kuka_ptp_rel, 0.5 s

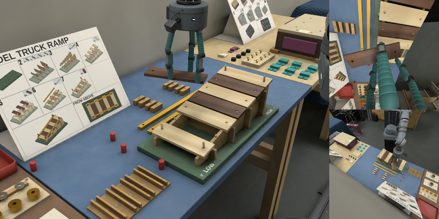R joints -65 65 31 96 -17 62 41, 511 141 189, 0 0 -100, -85 -52 0, 75. Torso joints 828. Base. Camera 266 980 572, 30 -81 -50, -94 -35 0

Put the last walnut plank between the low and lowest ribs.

PTP_REL {A1 -0.27, A2 -0.38, A3 0.27, A4 -0.29, A5 -0.28, A6 0.05, A7 0.78}
GRIP(66.2)
SET_base({forward 3.7, left 11.3, turn_left 1.18})
